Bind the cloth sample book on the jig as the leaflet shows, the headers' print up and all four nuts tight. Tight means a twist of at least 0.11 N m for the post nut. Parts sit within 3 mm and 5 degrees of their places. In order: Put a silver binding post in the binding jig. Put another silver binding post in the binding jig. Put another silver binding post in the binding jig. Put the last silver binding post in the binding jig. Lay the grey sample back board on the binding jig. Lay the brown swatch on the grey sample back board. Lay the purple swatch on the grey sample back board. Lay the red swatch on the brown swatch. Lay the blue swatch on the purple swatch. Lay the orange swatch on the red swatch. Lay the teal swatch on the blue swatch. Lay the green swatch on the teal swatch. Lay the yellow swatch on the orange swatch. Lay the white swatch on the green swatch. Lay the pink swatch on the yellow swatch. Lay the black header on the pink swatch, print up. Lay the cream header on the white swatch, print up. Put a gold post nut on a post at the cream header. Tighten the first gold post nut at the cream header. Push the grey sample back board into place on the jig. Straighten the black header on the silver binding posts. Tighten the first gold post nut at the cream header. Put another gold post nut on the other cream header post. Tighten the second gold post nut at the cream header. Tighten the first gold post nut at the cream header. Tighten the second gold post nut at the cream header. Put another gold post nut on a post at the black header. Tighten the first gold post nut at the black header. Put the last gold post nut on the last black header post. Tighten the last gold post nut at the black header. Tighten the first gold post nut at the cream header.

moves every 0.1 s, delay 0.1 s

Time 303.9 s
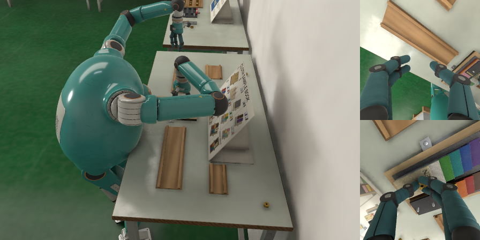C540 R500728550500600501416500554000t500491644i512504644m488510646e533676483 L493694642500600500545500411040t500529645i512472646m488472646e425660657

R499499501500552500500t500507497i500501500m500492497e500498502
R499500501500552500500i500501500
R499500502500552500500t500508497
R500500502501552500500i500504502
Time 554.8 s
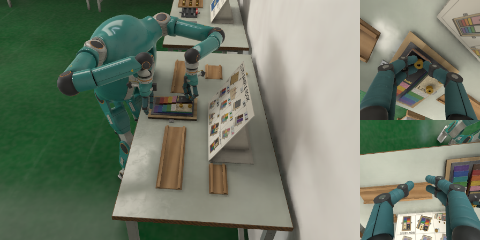C540 R462705513501600500511500599023t500479645i512519646m488520647e390661494 L512727567500600500544500410009t500514644i512487645m488488645e546674633

L499499500500551500500
L499499500500550500500
L499499500500550500500
L499499501500551500500
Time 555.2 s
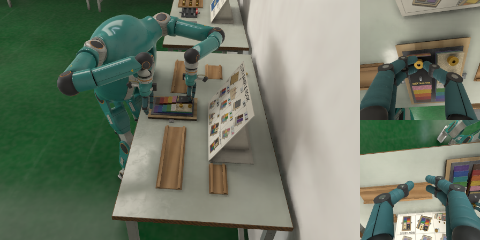C540 R462705513501600500511500599023t500479645i512519646m488520647e390661494 L511727567500600500469500405009t500514644i512487645m488488645e546673632

L499499501500551500500
L500499501500550501500
L500499501500550501500
L500499501500550500500e501496501
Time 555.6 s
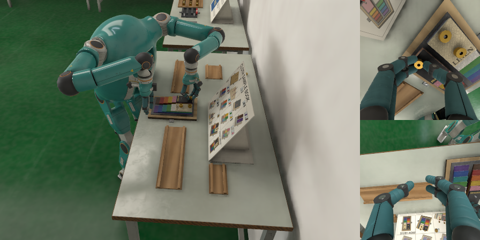C540 R462705513501600500511500599023t500479645i512519646m488520647e390661494 L511727567500600500412500453009t500514644i512487645m488488645e547673633

L500499501500551500500e501495501
L500499501500550500500
L501499501500550500500
L501499501500551500500
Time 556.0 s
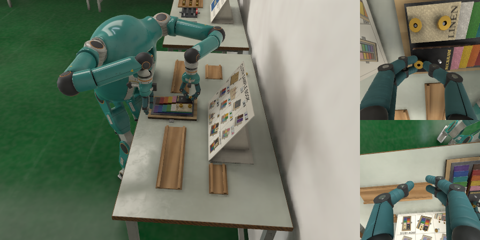C540 R462705513501600500511500599023t500479645i512519646m488520647e390661494 L511727568500600500404500528009t500514644i512487645m488488645e547672633

L501499500500551500500
L501499500500550500500
L501499500500550500500
L501499500500550500500
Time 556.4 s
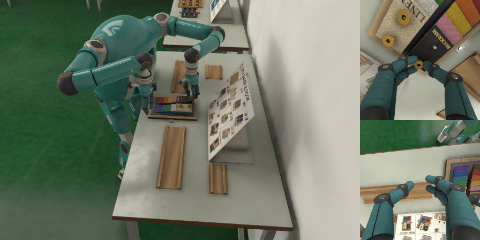C540 R462705513501600500511500599023t500479645i512519646m488520647e390661494 L511727568500600500450500587009t500514644i512487645m488488645e547672633

L501499500500548500500
L500499500500540500500
L500499500500529500500
L500499500500515500500
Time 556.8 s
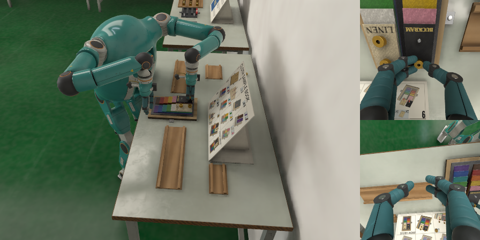C540 R462705513501600500511500599023t500479645i512519646m488520647e390662494 L512727568500600500518500598009t500514644i512487645m488488645e547672633

L500499500500505500500
hold
hold
hold
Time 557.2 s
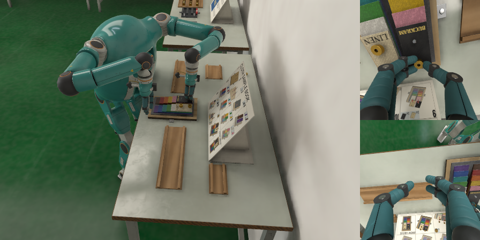C540 R462705513501600500511500599023t500479645i512519646m488520647e390662494 L512727568500600500531500595009t500514644i512487645m488488645e547672633

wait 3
L500498500
hold
hold
Lt500495499i500505499m500504499
Lt500498500i500502500m500501500
Lt500501500i500499500m500499500
Lt500502500i500498500m500498500
Lt500503499i500497499m500497499
hold
Lm500498500
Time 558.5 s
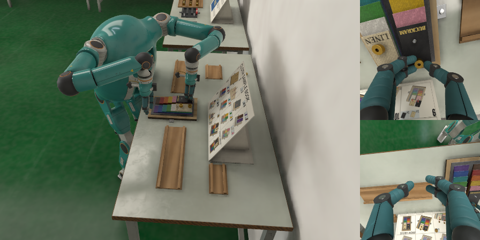C540 R462705513501600500511500599023t500479645i512519646m488520647e390661494 L512727568500600500531500595014t500516645i512485646m488486646e547672633

Lt500502501i500498501m500497501
Lt500502501i500498501m500497501
Lt500502501i500498501m500497501
Li500498501
hold
Lt500501500
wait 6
L500500500500489500500
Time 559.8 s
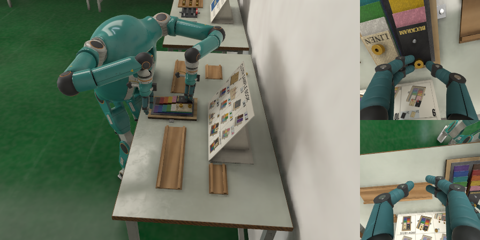C540 R462705513501600500511500599023t500479645i512519646m488520647e390662494 L512727568500600500531500595022t500520645i512481647m488481646e547672633

L500500500500477500500
L499500500500464500500
L499499500500455500500
L499499500500451500500e500497500
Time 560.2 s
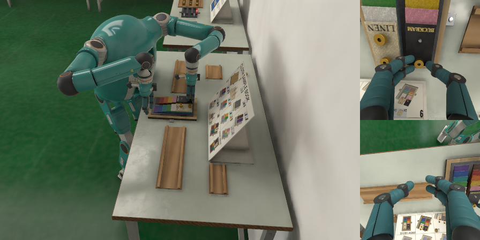C540 R462705513501600500511500599023t500479645i512519646m488520647e390662494 L512727568500600500499500600022t500520645i512481647m488481646e547672633

L499499500500449500500e500496500
L500499499500450500500
L500499499500450500500
L499499500500450500500
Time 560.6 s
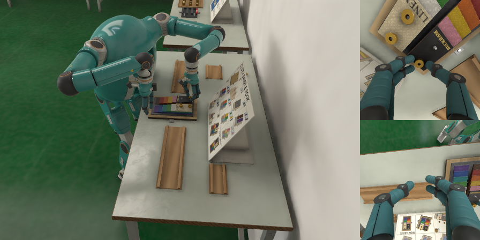C540 R462705513501600500511500599023t500479645i512519646m488520647e390661494 L511726568500600500431500572022t500520645i512481647m488481646e547672633

L499500500500450500500
L500500499500450500500
L500500499500449500500
L500500499500450500500
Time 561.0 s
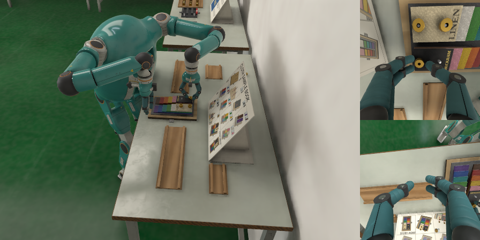C540 R462705513501600500511500599023t500479645i512519646m488520647e390661494 L511726567500600500400500504022t500520645i512481647m488481646e547672633

L500500499500450500500
L500500500500449500500
L500500500500449500500
L501500500500450499500
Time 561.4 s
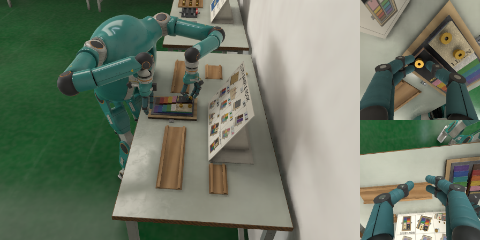C540 R462705513501600500511500599023t500479645i512519646m488520647e390661494 L511726567500600500426500433022t500520645i512481647m488481646e547673633

L501500499500450499500e500497500
L500500499500450500500e500497500
L501500500500450500500e500499500
L501501501500450500500e501500500
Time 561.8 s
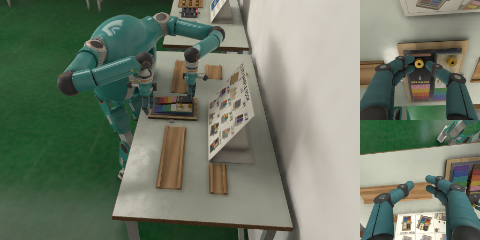C540 R462705513501600500511500599023t500479645i512519646m488520647e390661494 L511726567500600500493500400022t500520645i512481647m488481646e547672633

L501500500500449500500
L500499500500450500500
L500499500500450500500
L500501501500450500500
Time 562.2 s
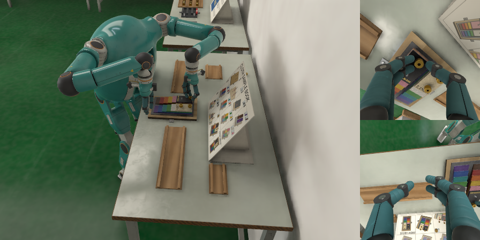C540 R462705513501600500511500599023t500479645i512519646m488520647e390662494 L512726567500600500564500423022t500520645i512481647m488481646e547672633

L501501500500450500500
L501501500500450500500
L500501500500449500500
L499501500500449500500
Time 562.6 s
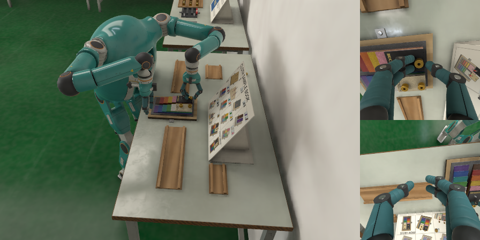C540 R462705513501600500511500599023t500479645i512519646m488520647e390662494 L512726567500600500599500489022t500520645i512481647m488481646e547673633

L499501501500452500500
L500501501500461500500
L501501501500472500500
L500501500500485500500
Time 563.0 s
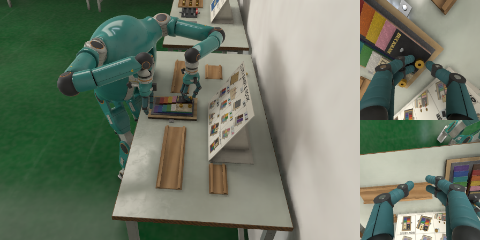C540 R462705513501600500511500599023t500479645i512519646m488520647e390662494 L512727567500600500583500555022t500520645i512481647m488481646e547673633

L500500500500495500500
L500500500
Lt500497501i500505500m500503501
Lt500496501m500504501
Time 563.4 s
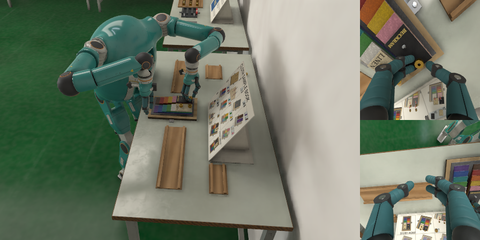C540 R462705513501600500511500599023t500479645i512519646m488520647e390662494 L512727567500600500575500566022t500520645i512481647m488481646e547674633

Lt500496500i500506500m500505500
Lt500499499i500501499m500502499
Lt500495498i500504498m500504498
Lt500492497i500506498m500506498
Lt500495499i500504499m500503499
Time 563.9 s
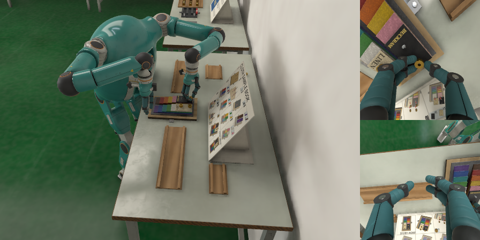C540 R462705513501600500511500599023t500479645i512519646m488520647e390662494 L512727567500600500575500566013t500516645i512486646m488486646e547674633

Lt500495499i500505499m500503499
L500500500500502500500t500495498m500503499
L500500500500511500500t500493498i500506498m500504499
L500500500500522500500
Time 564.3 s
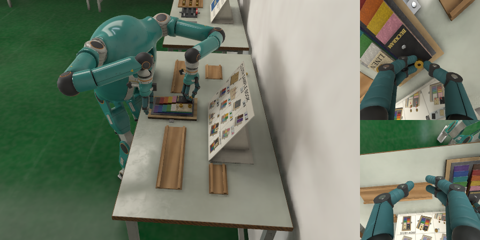C540 R462705513501600500511500599023t500479645i512519646m488520647e390662494 L512727567500600500577500564011t500515645i512486647m488487646e547674633

L500500500500535500500i500506498
L500500499500546500500i500506498m500504499
L500500499500550500500e499496500
L499500499500551500500
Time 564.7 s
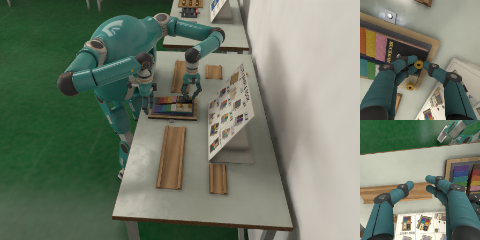C540 R462705513501600500511500599023t500479645i512519646m488520647e390662494 L512727567500600500599500511010t500514645i512487646m488487646e547674633

L499500499500551500500t500493497i500507498m500506498
L499500500500551500500t500491496i500508497
L500500500500551500500
R500499500 L500500499500552500500
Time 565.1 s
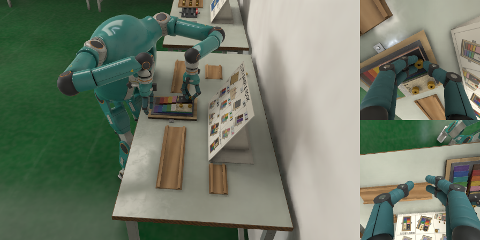C540 R462705513501600500511500599023t500479645i512519646m488520647e390661494 L512727567500600500579500439009t500514645i512488646m488488646e547673633

L499500499500552500500
L499499500500551500500m500506497
L499499500500551500500
L500500501500551500500
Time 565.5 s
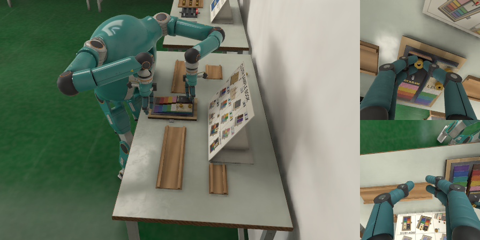C540 R462705513501600500511500599023t500479645i512519646m488520647e390661494 L511727567500600500512500401009t500514645i512488646m488488646e547673633

L500500501500551500500
L500499501500551500500
L500499501500552500500t500494497i500504498m500503499
L500499501500552500500
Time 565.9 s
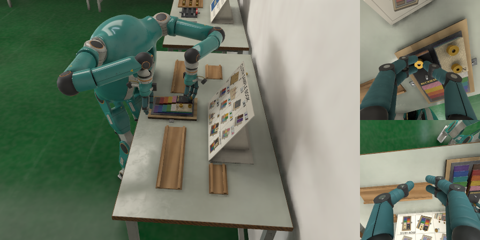C540 R462705513501600500511500599023t500479645i512519646m488520647e390661494 L511727567500600500439500420009t500514645i512488646m488488645e547673633

L500499501499551500500
L500500501499551500500t500494498
L500500501500551500500
L500500501500551500500e500495500
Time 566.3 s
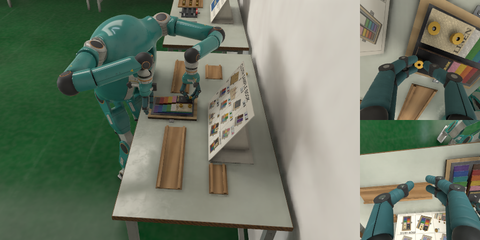C540 R462705513501600500511500599023t500479645i512519646m488520647e390661494 L511727567500600499401500486009t500514645i512487646m488488646e547673633

L501500500500551500500e501495500
L501499500500550500500
L501499500500541500500
L500500500500529500500
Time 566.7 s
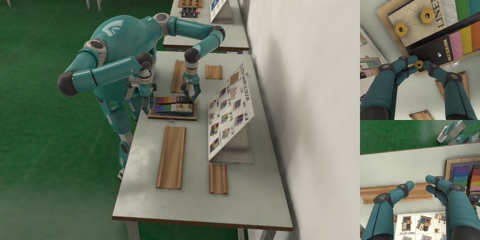C540 R462705513501600500511500599023t500479645i512519646m488520647e390662494 L511727568500600500418500557010t500514645i512487646m488489645e547672633

L500500500500515500500
L500500500500505500500t500492497i500507498
Lt500491496i500509497m500503499
Lt500490496
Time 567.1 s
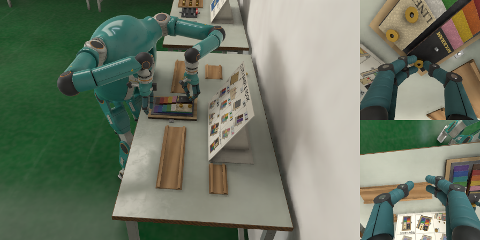C540 R462705513501600500511500599023t500479645i512519646m488520647e390662494 L511727568500600500431500572008t500514645i512486646m488490645e547672633

Lt500488495i500511496m500505498
Lt500481491i500517494m500510496
Lt500480490i500518493m500512495
Lt500479490
Li500518492
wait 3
L500500499500506500500
L500500499500512500500
L500500499500514500500
L500500499500513500500
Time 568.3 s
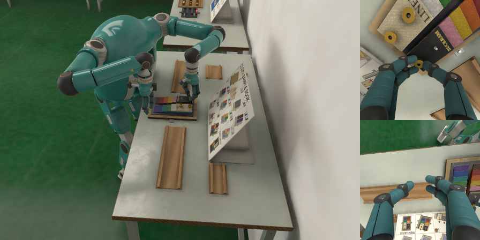C540 R462705513501600500511500599023t500479645i512519646m488520647e390662494 L511727568500600500437500578008t500513645i512486646m488491645e547672633

L499500499500509500500
Li500520492m500508497
hold
hold
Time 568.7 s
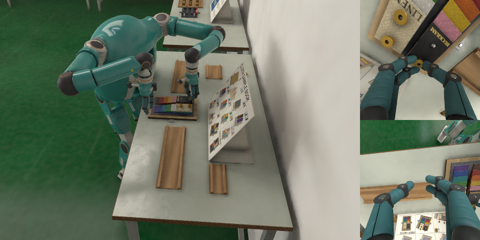C540 R462705513501600500511500599023t500479645i512519646m488520647e390662494 L512727568500600500448500585006t500513645i512486646m488493644e547672634

L499500499500506500500
L499500499500512500500
L499500499500514500500
L499500499500513500500
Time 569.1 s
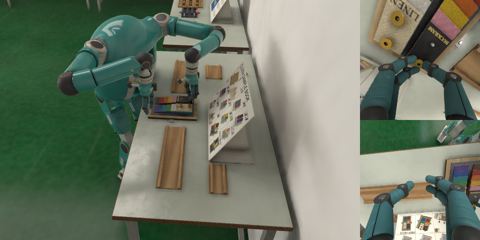C540 R462705513501600500511500599023t500479645i512519646m488520647e390662494 L512727568500600500455500589006t500513645i512486647m488493645e547672634

L499499498500508500500i500521490m500505497
hold
hold
L499499499500507500500
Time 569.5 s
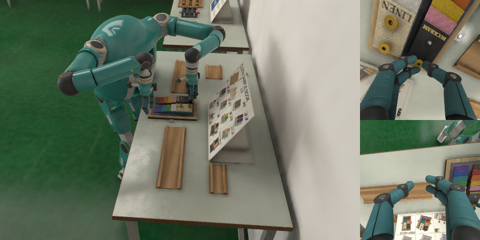C540 R462705513501600500511500599023t500479645i512519646m488520647e390662494 L512727568500600500466500594005t500512645i512486646m488494644e547672634

L499499499500512500500
L499499499500514500500
L499500499500514500500
hold
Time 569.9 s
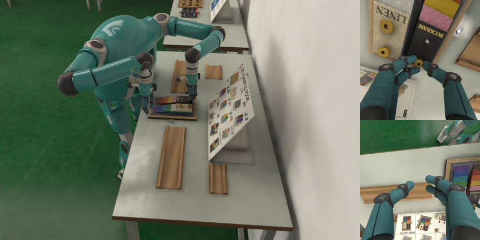C540 R462705513501600500511500599023t500479645i512519646m488520647e390662494 L512727568500600500479500598005t500512645i512486646m488494644e547672634

L498499499500503500500
Lt500481490m500504499
hold
L498499499500502500500
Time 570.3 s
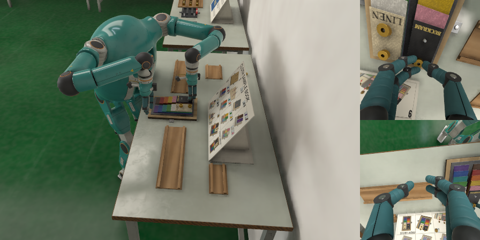C540 R462705513501600500511500599023t500479645i512519646m488520647e390662494 L512727568500600500486500599005t500512645i512486646m488494644e547672634

L499499498500507500500
L499499498500512500500
L498499499500514500500
L498499499500513500500
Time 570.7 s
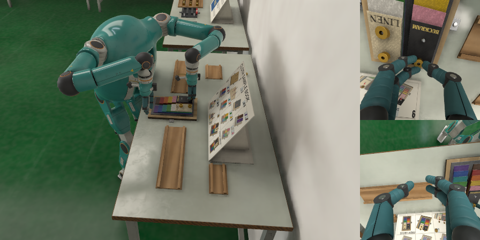C540 R462705513501600500511500599023t500479645i512519646m488520647e390662494 L512727568500600500495500600005t500512644i512486646m488494645e547672633

L498499499500508500500
hold
hold
L498499499t500485493i500517493m500502499
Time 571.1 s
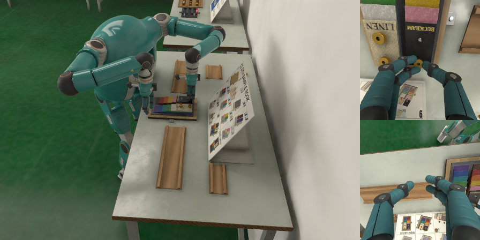C540 R462705513501600500511500599023t500479645i512519646m488520647e390662494 L512727568500600500507500600006t500513645i512485647m488494645e547672633

L499499499t500495498i500506498m500501500
Lt500501500i500499500m500499500
Lt500502500i500498500m500498500
Lt500503500i500497500m500496500
Lt500503499i500496499m500494500
Lt500506500i500495500m500487502
Li500497500m500485502
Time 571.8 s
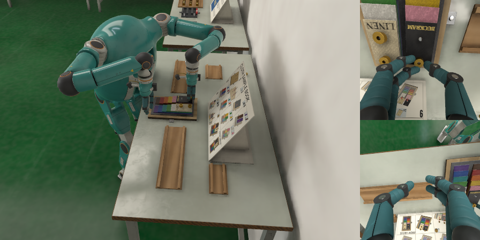C540 R462705513501600500511500599023t500479645i512519646m488520647e390662494 L512727568500600500507500600012t500516645i512482647m488492644e547672633

L499500500500501500500t500503501i500499500m500488502
Lm500496501
Li500501500
L500499501m500502500
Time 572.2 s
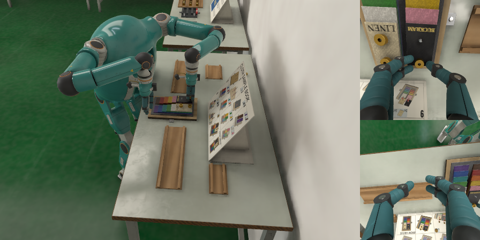C540 R462705513501600500511500599023t500479645i512519646m488520647e390662494 L512727568500600500508500600025t500521645i512479647m488478647e547672633

L500496501
L501493500
L501489500
L501487501500498500500
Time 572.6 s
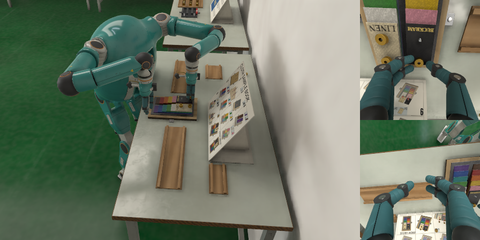C540 R462705513501600500511500599023t500479645i512519646m488520647e390662494 L512725568500600500508500600024t500521645i512480647m488480647e547671633

L502489504500490500500
L503492508500479500500t500501500i500499500m500499500
L506492514500466500500
L509491519500457500500
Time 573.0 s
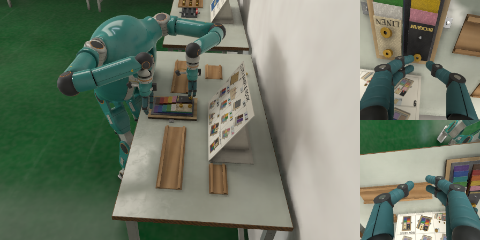C540 R462705513501600500511500599023t500479645i512519646m488520647e390662494 L513720570500600500492500600024t500521645i512480647m488480647e548668635

L512493525500454501500t500501500e507491528
L514496529500453501500i500499500e507491533
L517498530500452500500
L519499530500452500500t500501500m500499500
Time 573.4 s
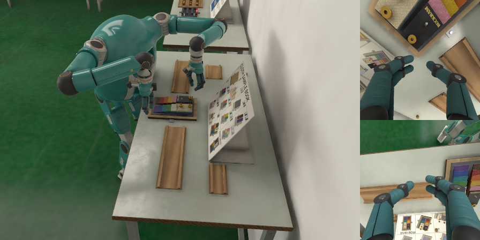C540 R462705513501600500511500599023t500479645i512519646m488520647e390661494 L518717580500600500430500572026t500522646i512479647m488479647e551665647

L520498530500452500500
L520499530501453500500i500499500
L521499528501452500500
L522500526500452500500t500501500m500499500e497491534
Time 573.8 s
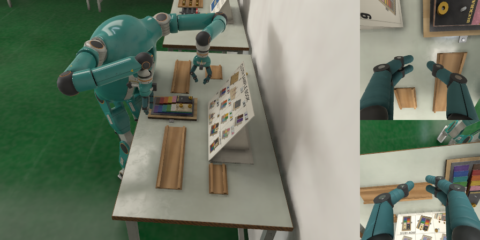C540 R462705513501600500511500599023t500479645i512519646m488520647e390661494 L527717593500600500400500507027t500523646i512478647m488478647e552663664

L522500526500453500500e496490534
L522500525500453500500i500499500e494491532
L524500525500452500500
L526498524500452500500t500501500m500499500
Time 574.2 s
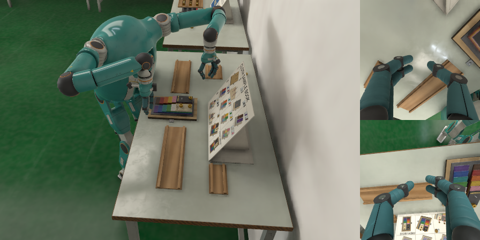C540 R462705513501600501511499599023t500479645i512519646m488520647e390662494 L536717605500600500421500439029t500524646i512478647m488478647e551660678

L526504523501453501500
L528502521500453500500i500499500
L529503521500452500500
L528503521500452500500t500501500m500499500
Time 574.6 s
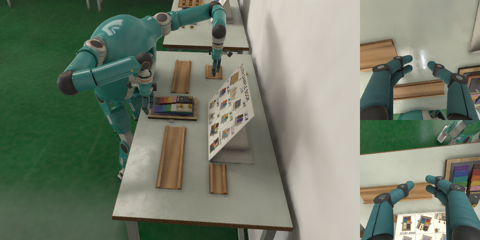C540 R462705513501600500511500599023t500479645i512519646m488520647e390661494 L548717615500600499482499402031t500524646i512477647m488477647e547657690

L528502520501453499500
L529503520501453500500i500499500m500499500
L529503520500452500500
L529502520500452499500t500501500m500499500e494495509
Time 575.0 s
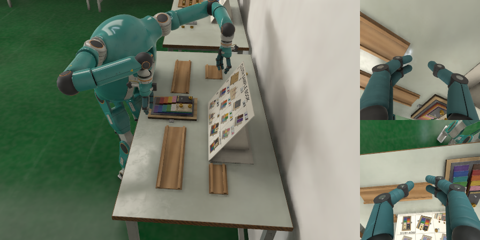C540 R462705513501600500511500599023t500479645i512519646m488520647e390661494 L561718624500600500552500415032t500525646i512476647m488476647e544656697

L530503519500453499500e496496506
L531505518500453500500i500499500e498499503
L532506517500453500500
L533505518500452499500t500501500m500499500
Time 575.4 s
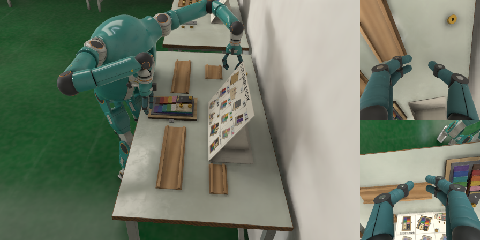C540 R462705513501600500511500599023t500479645i512519646m488520647e390662494 L574720633500600500596500471034t500526646i512475647m488475647e543655700

L531508518500453500500
L529509516500454500500
L527511515501463500500
L525513514501474499500
